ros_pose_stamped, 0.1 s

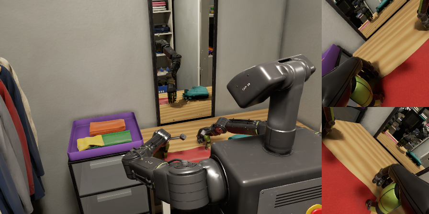R 716 -80 820, 16 4 -99, 95 27 17, 42, tips 15 16 124, 21 73 125, 4 74 125, -13 74 122, -27 77 110. L 703 144 820, 17 -3 -99, -98 13 -17, 43, tips 15 -16 123, 21 -74 125, 4 -73 125, -13 -74 122, -27 -76 110. Base. Camera -412 358 1580, 90 -17 -40, -21 -98 -6
right_pose: {position: {x: 0.7161, y: -0.0804, z: 0.8204}, orientation: {x: 0.601, y: 0.795, z: 0.067, w: 0.052}}
right_gripper: {position: 0.0425}
right_thumb: {thumb_x: 0.0153, thumb_y: 0.0160, thumb_z: 0.1236}
right_index: {index_x: 0.0208, index_y: 0.0734, index_z: 0.1250}
right_middle: {middle_x: 0.0040, middle_y: 0.0735, middle_z: 0.1252}
right_ring: {ring_x: -0.0128, ring_y: 0.0744, ring_z: 0.1217}
right_little: {little_x: -0.0272, little_y: 0.0766, little_z: 0.1096}
left_pose: {position: {x: 0.7029, y: 0.1443, z: 0.8200}, orientation: {x: -0.655, y: 0.751, z: -0.065, w: 0.054}}
left_gripper: {position: 0.0426}
left_thumb: {thumb_x: 0.0145, thumb_y: -0.0160, thumb_z: 0.1235}
left_index: {index_x: 0.0212, index_y: -0.0737, index_z: 0.1255}
left_middle: {middle_x: 0.0041, middle_y: -0.0735, middle_z: 0.1255}
left_ring: {ring_x: -0.0127, ring_y: -0.0743, ring_z: 0.1217}
left_little: {little_x: -0.0273, little_y: -0.0765, little_z: 0.1097}
base: {forward: 0.0000, left: 0.0000, turn_left: 0.000}

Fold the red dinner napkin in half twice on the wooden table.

right_pose: {position: {x: 0.7194, y: -0.0792, z: 0.8230}, orientation: {x: 0.599, y: 0.793, z: 0.086, w: 0.064}}
right_gripper: {position: 0.0553}
right_thumb: {thumb_x: 0.0162, thumb_y: 0.0070, thumb_z: 0.1236}
right_index: {index_x: 0.0208, index_y: 0.0784, index_z: 0.1250}
right_middle: {middle_x: 0.0040, middle_y: 0.0785, middle_z: 0.1252}
right_ring: {ring_x: -0.0128, ring_y: 0.0794, ring_z: 0.1217}
right_little: {little_x: -0.0272, little_y: 0.0806, little_z: 0.1096}
left_pose: {position: {x: 0.7057, y: 0.1438, z: 0.8226}, orientation: {x: -0.653, y: 0.749, z: -0.082, w: 0.071}}
left_gripper: {position: 0.0562}
left_thumb: {thumb_x: 0.0155, thumb_y: -0.0060, thumb_z: 0.1235}
left_index: {index_x: 0.0212, index_y: -0.0787, index_z: 0.1255}
left_middle: {middle_x: 0.0041, middle_y: -0.0785, middle_z: 0.1255}
left_ring: {ring_x: -0.0127, ring_y: -0.0793, ring_z: 0.1217}
left_little: {little_x: -0.0273, little_y: -0.0815, little_z: 0.1087}
base: {forward: -0.0002, left: 0.0000, turn_left: 0.000}
